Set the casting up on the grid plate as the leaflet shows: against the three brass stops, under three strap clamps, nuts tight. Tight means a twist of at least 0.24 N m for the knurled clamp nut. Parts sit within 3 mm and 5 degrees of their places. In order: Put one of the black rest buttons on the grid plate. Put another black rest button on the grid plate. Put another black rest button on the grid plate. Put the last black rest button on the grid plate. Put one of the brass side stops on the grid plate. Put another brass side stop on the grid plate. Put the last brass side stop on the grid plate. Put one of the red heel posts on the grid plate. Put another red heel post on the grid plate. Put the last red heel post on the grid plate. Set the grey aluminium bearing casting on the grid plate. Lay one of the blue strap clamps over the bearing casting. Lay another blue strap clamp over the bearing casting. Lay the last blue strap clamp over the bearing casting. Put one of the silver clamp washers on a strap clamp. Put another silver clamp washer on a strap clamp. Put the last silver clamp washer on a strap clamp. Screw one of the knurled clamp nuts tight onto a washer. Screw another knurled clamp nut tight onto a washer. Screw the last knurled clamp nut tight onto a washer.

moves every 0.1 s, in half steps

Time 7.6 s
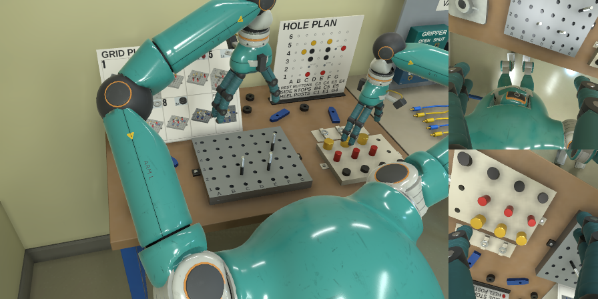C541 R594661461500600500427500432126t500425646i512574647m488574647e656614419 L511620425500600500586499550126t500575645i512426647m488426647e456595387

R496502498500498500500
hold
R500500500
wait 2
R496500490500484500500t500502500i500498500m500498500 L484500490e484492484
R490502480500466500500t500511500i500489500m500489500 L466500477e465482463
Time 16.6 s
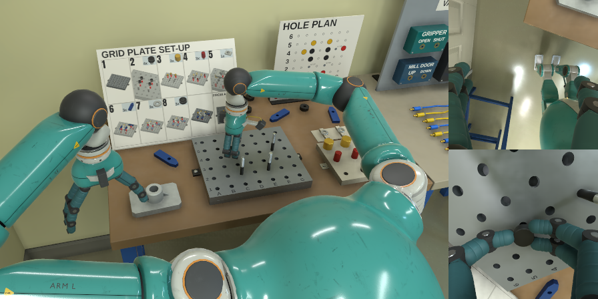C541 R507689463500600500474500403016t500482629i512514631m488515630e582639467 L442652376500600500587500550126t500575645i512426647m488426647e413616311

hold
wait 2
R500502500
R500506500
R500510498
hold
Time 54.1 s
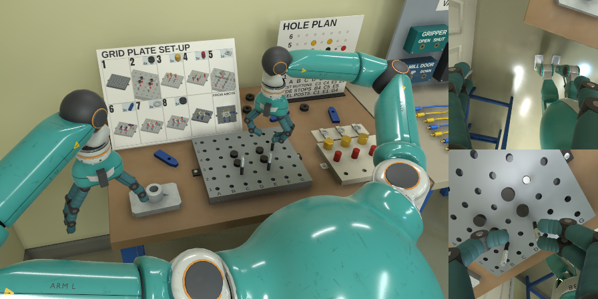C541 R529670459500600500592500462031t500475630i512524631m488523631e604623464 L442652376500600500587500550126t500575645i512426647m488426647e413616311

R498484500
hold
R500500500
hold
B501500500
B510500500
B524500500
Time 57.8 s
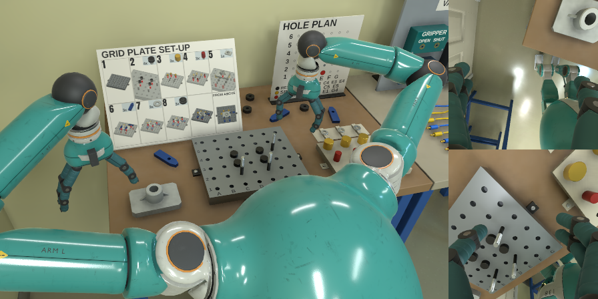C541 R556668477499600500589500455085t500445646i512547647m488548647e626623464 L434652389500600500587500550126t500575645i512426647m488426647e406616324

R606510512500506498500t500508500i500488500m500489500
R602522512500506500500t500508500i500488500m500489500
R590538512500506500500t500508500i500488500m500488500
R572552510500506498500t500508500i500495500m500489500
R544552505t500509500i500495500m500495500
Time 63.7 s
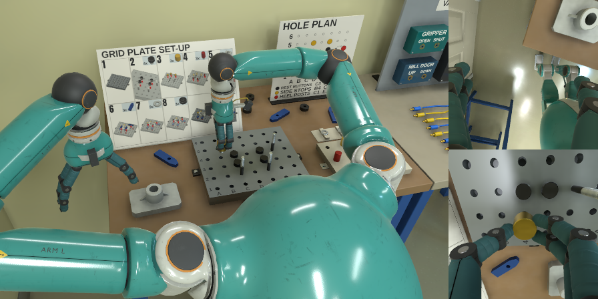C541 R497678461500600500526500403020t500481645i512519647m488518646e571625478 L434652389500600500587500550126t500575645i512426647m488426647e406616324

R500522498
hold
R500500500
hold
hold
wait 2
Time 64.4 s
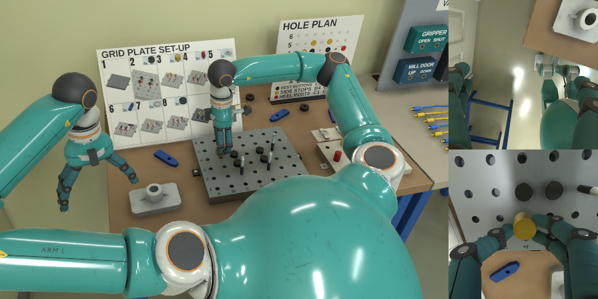C541 R497682461500600500526500403020t500481645i512519647m488518646e571627478 L434652389500600500587500550126t500575645i512426647m488426647e406615324

R502502500
R502506500
R500506500
hold
hold
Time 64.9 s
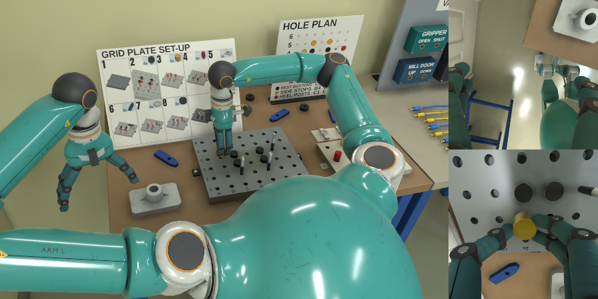C541 R497683461500600500526500403020t500481645i512519647m488518646e571628478 L434652389500600500587500550126t500575645i512426647m488426647e406615324

R500508500e502498500
R500516500e502498500
R500514500e504506502
R500508500e502508502
R500504500e500500500
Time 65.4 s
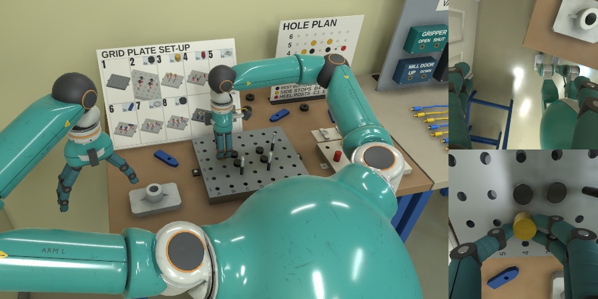C541 R497686461500600500526500403020t500481645i512519647m488518646e571628479 L434652389500600500587500550126t500575645i512426647m488426647e406616324

hold
hold
hold
Rt500510497i500490497m500494498
R500498502500502500500t500503499i500497499m500498499
Rt500499500i500501500m500501500
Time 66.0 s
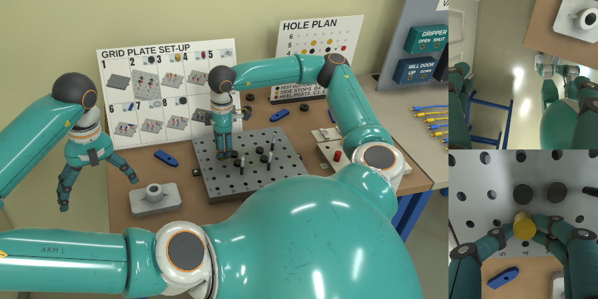C541 R497686461500600500525500403021t500480646i512520647m488518646e571628479 L434652389500600500587500550126t500575645i512426647m488426647e406615324

Rt500498500i500502500m500502500
Rt500497500i500503500m500503500
R500496500t500496500i500504500m500504500
R500482500t500492500i500508500m500510500
R506468500500496500500m500508500
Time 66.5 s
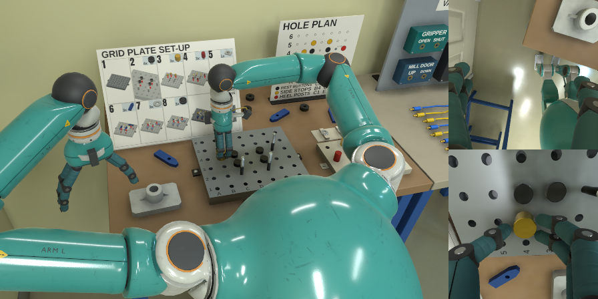C541 R497684461500600500525500403032t500475646i512525647m488523646e571627478 L434652389500600500587500550126t500575645i512426647m488426647e406616324

R538472507500490500500i500504499
R572486516500486500500
R592498520498484500500
R598500522498482500500
R600502522500480500500
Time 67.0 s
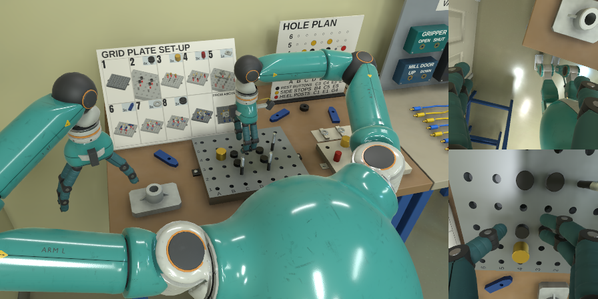C541 R516680466500600500537500407041t500470646i512529646m488529646e591626478 L434652389500600500587500550126t500575645i512426647m488426647e406616324

R600500522500480500500
R600500522498480498500
R602500522498482498500
R602502522500482500500
R600500520500480500500
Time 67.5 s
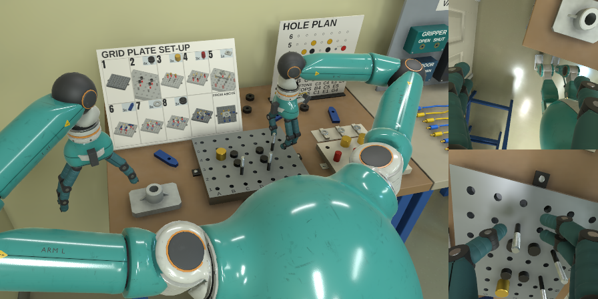C541 R544680472499600500554501416041t500470646i512529646m488529646e620626469 L434652389500600500587500550126t500575645i512426647m488426647e406616324

R600500520500480498500
R600500522500480498500
R600500522498482500500
R600500522498482500500
R600500522500480498500
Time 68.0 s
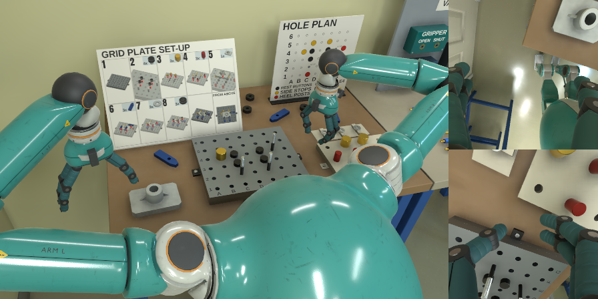C541 R571680479499600500568500427041t500470646i512529646m488529646e641622449 L434652389500600500587500550126t500575645i512426647m488426647e406616324

R598500522500480498500e548488429
R592500520500482500500e537494437
R582502518500484500500e529496447
R556506513500488500500
R528510507
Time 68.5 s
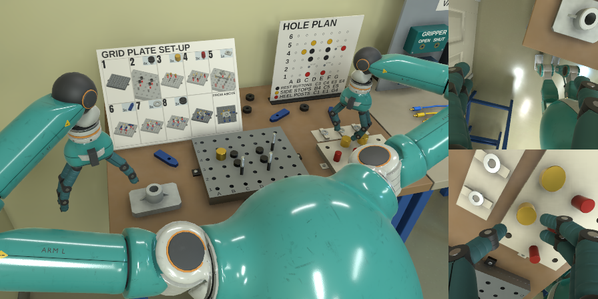C541 R594681484499600500579501439041t500470646i512529646m488529646e650620434 L435652389500600500587500550126t500575645i512426647m488426647e406616324

R512508502500498498500
hold
hold
hold
R498518502
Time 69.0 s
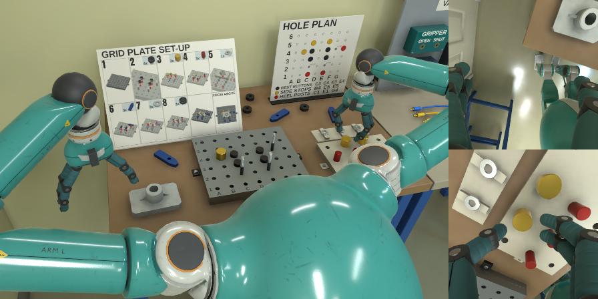C541 R595682484500600500579500439041t500470646i512529646m488529646e651620433 L434652389500600500587500550126t500575645i512426647m488426647e406616324

R496536502
R496536500
R498524500
R498512500
hold
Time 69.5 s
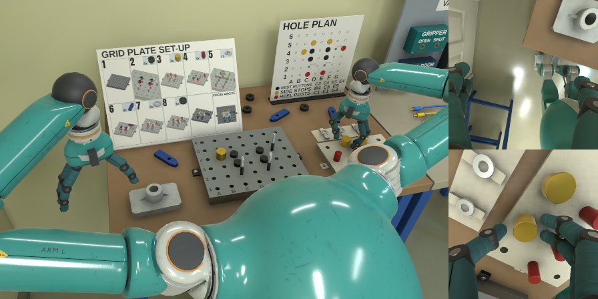C541 R594689485500600500579500439041t500470646i512529646m488529646e650620435 L434652389500600500587500550126t500575645i512426647m488426647e406616324

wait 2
Rt500506500i500496500m500495500
hold
Ri500496500
Rt500506499i500496500m500495500
Rt500506499i500496500m500495500
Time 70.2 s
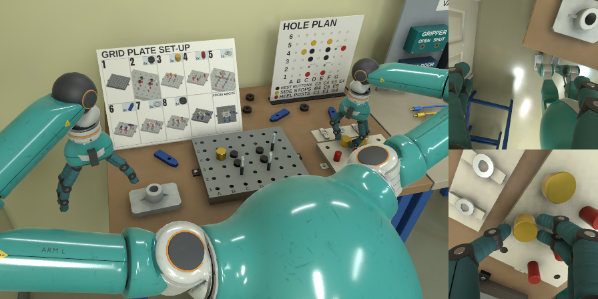C541 R594689485500600500579500439030t500477646i512524646m488524646e650620435 L434652389500600500587500550126t500575645i512426647m488426647e406616324

Rt500506500i500496500m500495500
Rt500504500i500496500m500495500
Rt500499500i500496500m500501500
R502498500t500503499i500499500m500498499
R500492500t500508497i500496499m500494498
R500482500t500513495i500493497m500491497
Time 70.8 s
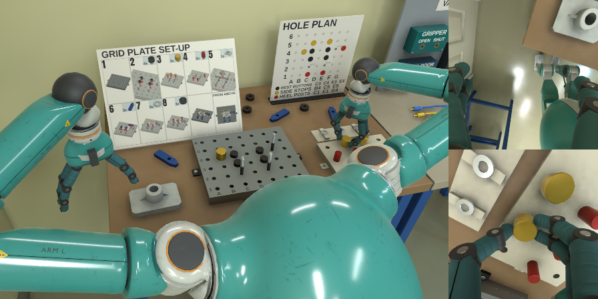C541 R595688485500600500579500439023t500480645i512521647m488521646e650620434 L434652389500600500587500550126t500575645i512426647m488426647e406616324

R500472500t500510497i500494498m500493498
R500474500i500494498m500492498
R500486500t500509497
Rt500510496i500493498m500491497
Rt500512496i500492498m500490497
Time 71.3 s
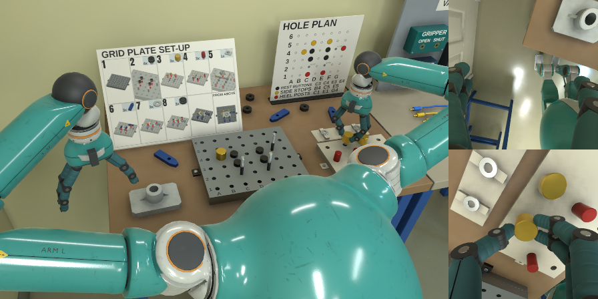C541 R595684485500600500579500439021t500482645i512520646m488521646e650620434 L434652389500600500587500550126t500575645i512426647m488426647e406616324

Rt500512495i500491497m500489496
R498488500
R496470500
R482450500500498500500m500489497
R462434497500494500500
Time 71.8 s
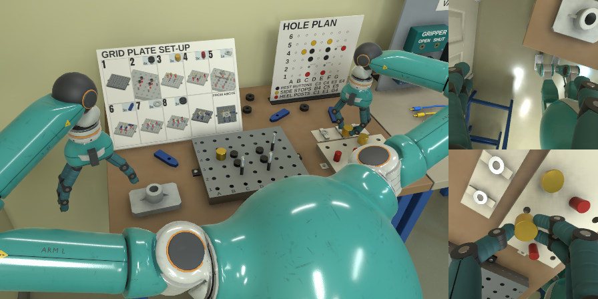C541 R592676484500600500580500440021t500482645i512520646m488520646e650620435 L435652389500600500587500550126t500575645i512426647m488426647e406616324

R438434493500490500500
R418450490500486500500
R404468490500484500500
R398482490500484500500
R396492490500484500500
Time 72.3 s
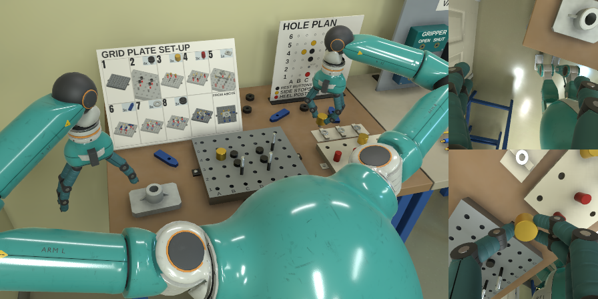C541 R568666481500600500588500452021t500482645i512520646m488520647e639622452 L434652389500600500587500550126t500575645i512426647m488426647e406616324

R396498490500482500500e424506572
R396500488500482500500e421500564
R396498488500482500500e411500560
R396498488500482502500e407504554
R396500488500484502500e405504546
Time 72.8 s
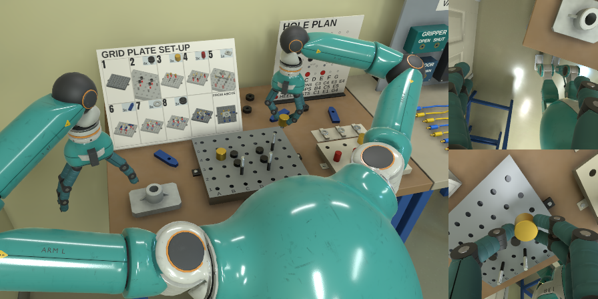C541 R539665478500600500595500468021t500482645i512520646m488520647e615623470 L434652389500600500587500550126t500575645i512426647m488426647e406616324

R396502490500484500500e403500538
R396504490500482500500
R396510488500482502500
R400522488502484502500
R414538490502486500500
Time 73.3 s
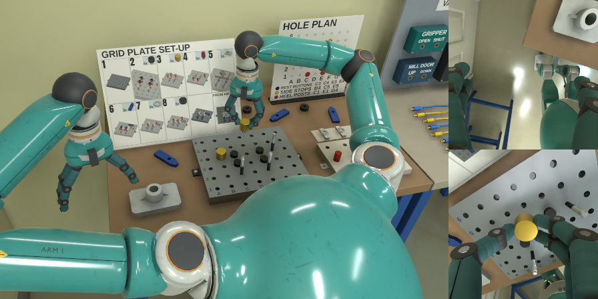C541 R511669474500600500598500483021t500482645i512520646m488520647e587625478 L434652389500600500587500550126t500575645i512426647m488426647e406615324

R434554493500490500500
R460558495500494502500
R484546500
R498528500500498502500
hold
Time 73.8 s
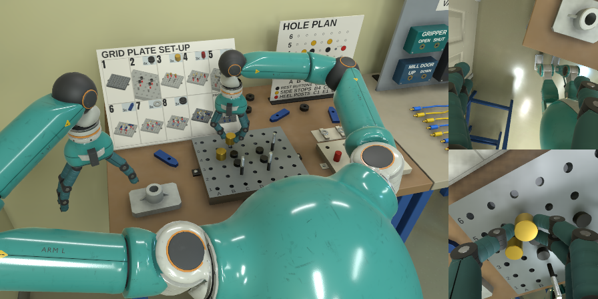C541 R504681473500600500599500487021t500482645i512520646m488520647e578631480 L434652389500600500587500550126t500575645i512426647m488426647e406616324

hold
R500498500
hold
R500502500
R502506498
R502508498
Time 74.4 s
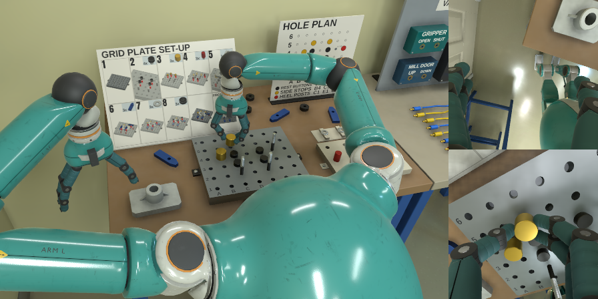C541 R504682473500600500599500487021t500482645i512520646m488520647e579632480 L434652389500600500587500550126t500575645i512426647m488426647e406616324

R500510500
R500510500
hold
hold
hold
R500506500
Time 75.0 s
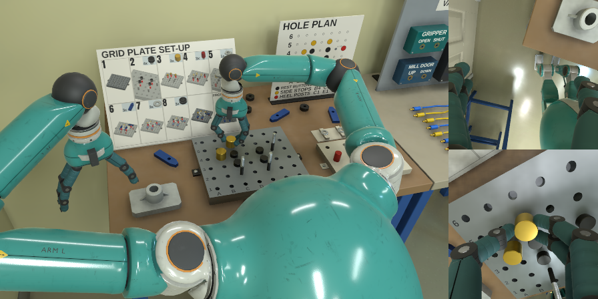C541 R504684473500600500599500487021t500482645i512520646m488520647e579632480 L434652389500600500587500550126t500575645i512426647m488426647e406616324

R500514500
R500514500
R498508498
hold
R500504498
hold
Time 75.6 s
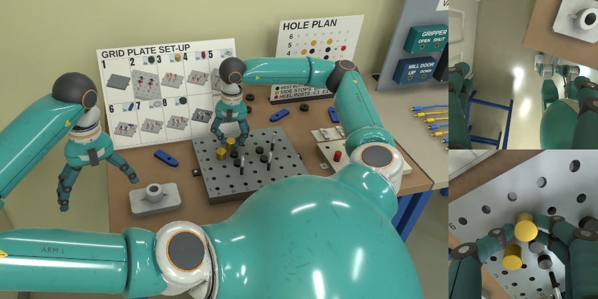C541 R504686473500600500599500487021t500482645i512520646m488520646e579634480 L434652389500600500587500550126t500575645i512426647m488426647e406615324

hold
Rt500506498i500496499m500494498
R500504500500502500500t500501500i500499500m500499500
Rt500499500i500502500m500502500
Rt500497500i500503500m500503500
Rt500496500i500504500m500504500
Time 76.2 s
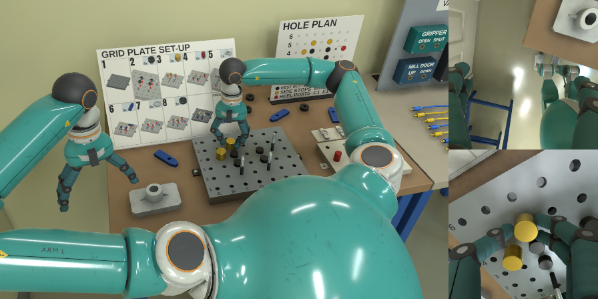C541 R504687473500600500599500486026t500479645i512523646m488523647e579634480 L434652389500600500587500550126t500575645i512426647m488426647e406616324

R500498498t500490500i500508500m500508500
R500480498m500506500
R504458500500498500500i500504500
R522442504e520464494
R546436507
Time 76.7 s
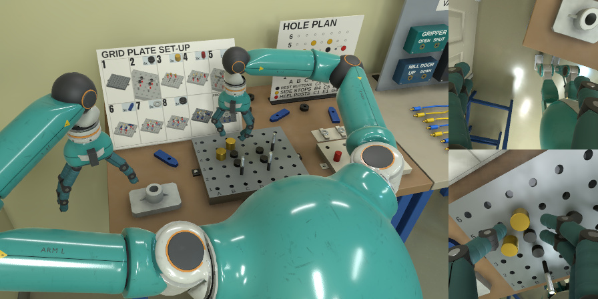C541 R507677474500600500599500487042t500470645i512529646m488529647e581629479 L434652389500600500587500550126t500575645i512426647m488426647e406615324

R574448510
R594468512
R604484514
R604492514
R604498512
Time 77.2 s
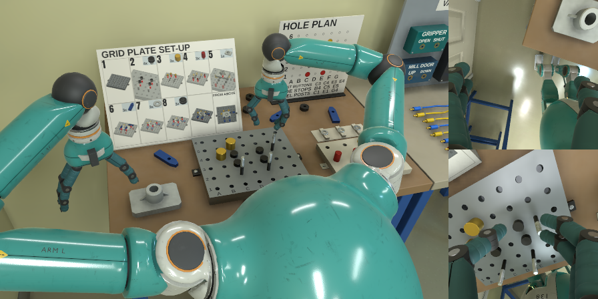C541 R533670477499600500599501487042t500470645i512529646m488529647e605626475 L434652389500600500587500550126t500575645i512426647m488426647e406615324

R604500512
R606500514
R606500514
R604500512
R604500512
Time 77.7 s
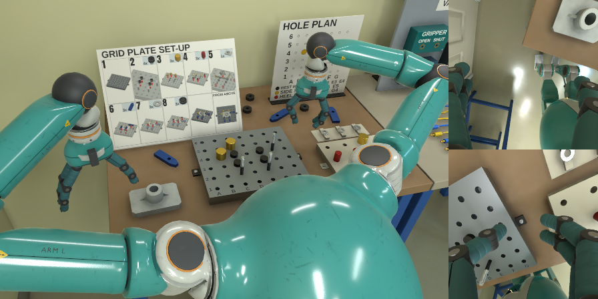C541 R562670481499600500599501487042t500470645i512529646m488529647e631624460 L434652389500600500587500550126t500575645i512426647m488426647e406615324

R604500514
R604500514
R604500514
R606502512e546492427
R604508514e537496431
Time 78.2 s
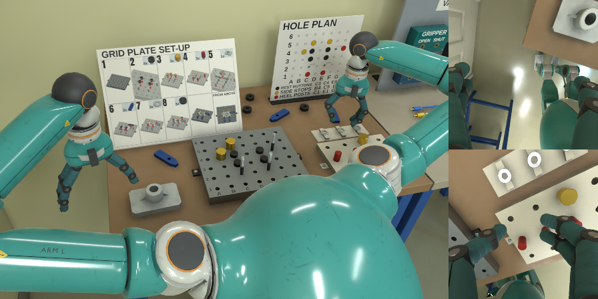C541 R591671486500600501599500487042t500470645i512529646m488529647e648620439 L434652389500600500587500550126t500575645i512426647m488426647e406615324

R600516514500500500500e529494437
R588530510
R570542509
R542544505
R516534502
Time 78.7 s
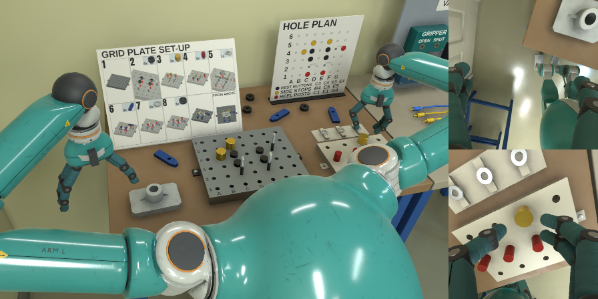C541 R609679488500600500599500487042t500470645i512529646m488529647e653618426 L434652389500600500587500550126t500575645i512426647m488426647e406616324

R502520500
hold
hold
hold
R498518500
R496536502
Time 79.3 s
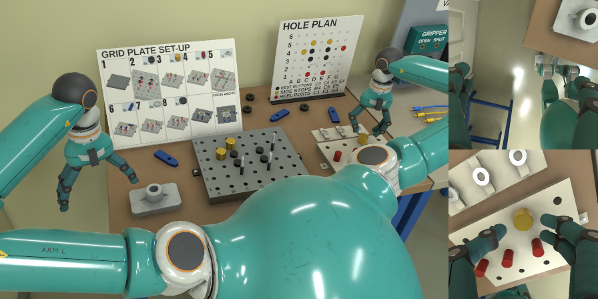C541 R609683488500600500599500487042t500470645i512529646m488529647e653618426 L434652389500600500587500550126t500575645i512426647m488426647e406616324

R498536502
R500526500
R500512498
R500504498
R500500500
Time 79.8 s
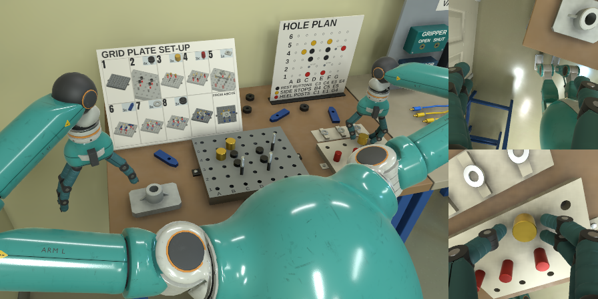C541 R609689488500600501599500487042t500470645i512529646m488529647e652618427 L434652389500600500587500550126t500575645i512426647m488426647e406616324

hold
Rt500504500i500497500m500496500
Rt500505500i500496500m500495500
Ri500496500m500495500
Rt500505500i500496500m500495500
Rt500505500i500496500m500495500
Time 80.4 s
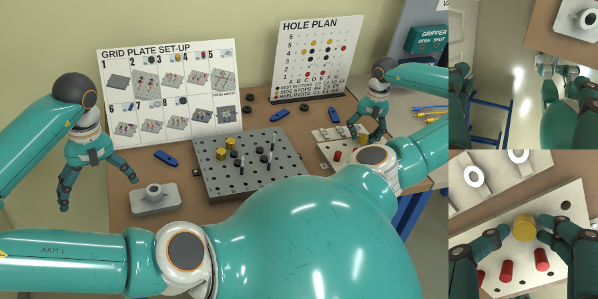C541 R609689488500600501599500487032t500475645i512525646m488524647e652618427 L434652389500600500587500550126t500575645i512426647m488426647e406616324

Ri500496500m500495500
Rt500504500i500496500m500495500
Rt500505500i500496500m500495500
Rt500499500i500496500m500500499
R500496500t500499500i500499501
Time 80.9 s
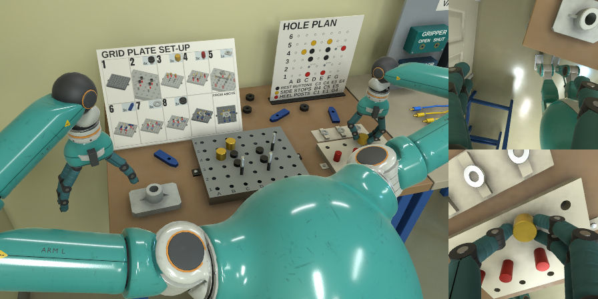C541 R609689488500600500599500487024t500479646i512520647m488520647e652618427 L434652389500600500587500550126t500575645i512426647m488426647e406616324

R500488500t500505498i500498499m500495498
R500476500t500511496i500495498m500492498
R500472500
R500480500t500509497i500494498
Rm500496499
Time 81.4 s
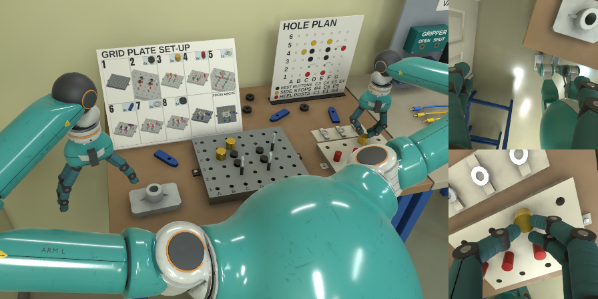C541 R609684488500600501599500487008t500488642i512515645m488513645e653618427 L434652389500600500587500550126t500575645i512426647m488426647e406616324

Rt500502500i500497500m500497500
Rt500496503i500501502m500501502
Rt500498503i500499502m500500502
Rt500499503i500498502m500499502
Rt500502501i500496500m500496500
Rt500504500i500495500m500495500
Rt500500501i500501500m500501500
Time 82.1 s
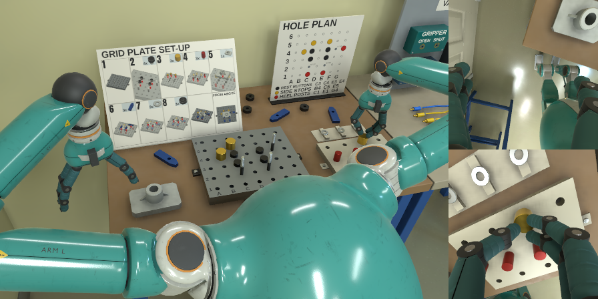C541 R609684488500600501599500487005t500489645i512512647m488510646e653618427 L434652389500600500587500550126t500575645i512426647m488426647e406616324

R498494500t500488500i500510500m500512500
R498486500t500481500i500518500m500520500
R500486500498500500500
Rt500490500e502508502
hold
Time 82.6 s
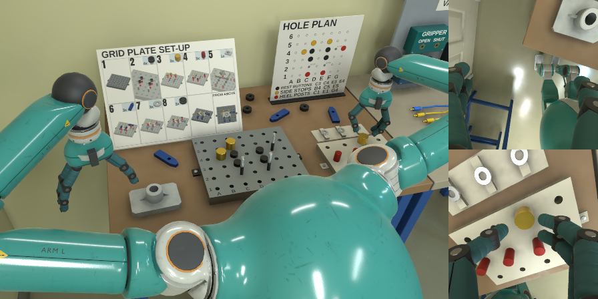C541 R609682488500600500599500487039t500471645i512527647m488527647e653618427 L434652389500600500587500550126t500575645i512426647m488426647e406616324

hold
R500520502
R500538502
R502536502
R502526500
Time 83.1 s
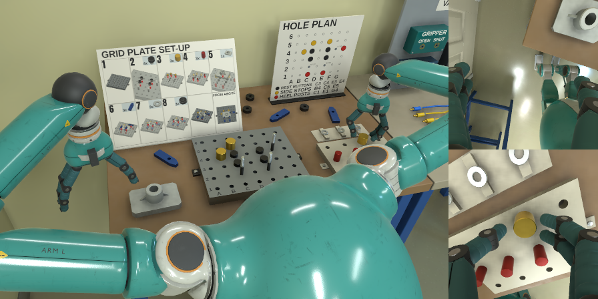C541 R609688489500600500599500487042t500470646i512529647m488529647e652618428 L434652389500600500587500550126t500575645i512426647m488426647e406616324

R500514500
hold
R500500500
hold
Rt500505500i500496500m500496500
Ri500495500m500495500
Rt500505500i500495500
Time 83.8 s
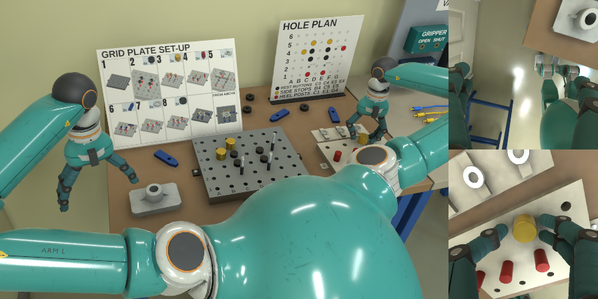C541 R609690489500600500599500487036t500473646i512526647m488526647e652618428 L434652389500600500587500550126t500575645i512426647m488426647e406616324

Rt500505500i500495500m500495500
Rt500505500i500495500m500495500
Rt500505500i500495500m500495500
Rt500505500i500495500m500495500
Rt500501500i500495500m500495500
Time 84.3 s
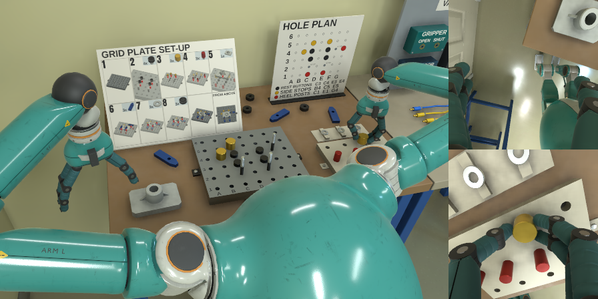C541 R609689489500600500599500487024t500479646i512520647m488520647e652618428 L434652389500600500587500550126t500575645i512426647m488426647e406616324

Rt500503499i500498499m500498499
Rt500508497i500494498m500495498
Rt500514495i500491497m500492497
Rt500514495i500491497m500491497
Rt500514495i500490497m500490497
R500494500
R500486500i500489496
R500476500
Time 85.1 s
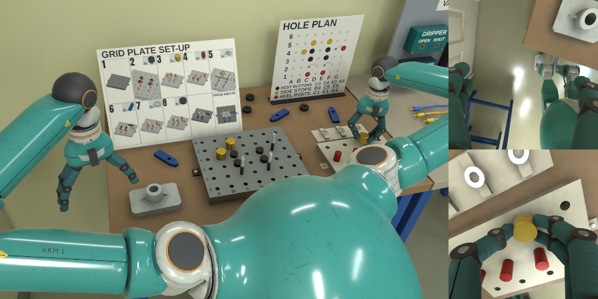C541 R609689489500600500599500487021t500481645i512519647m488519646e652618428 L434652389500600500587500550126t500575645i512426647m488426647e406616324

R500472500
R500478500
hold
hold
hold
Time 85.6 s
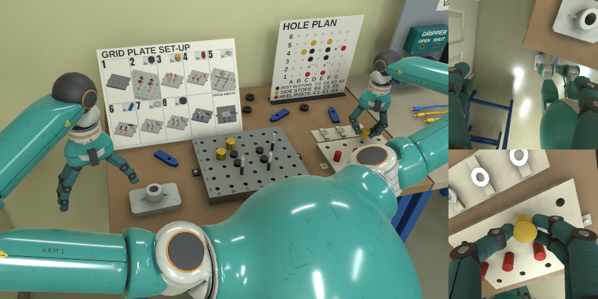C541 R609684489500600500599500487021t500481645i512519647m488519646e652618427 L434652389500600500587500550126t500575645i512426647m488426647e406616324

R496480500
R486460500
R462446497500498500500
R436444493500494500500
R414458490500492500500
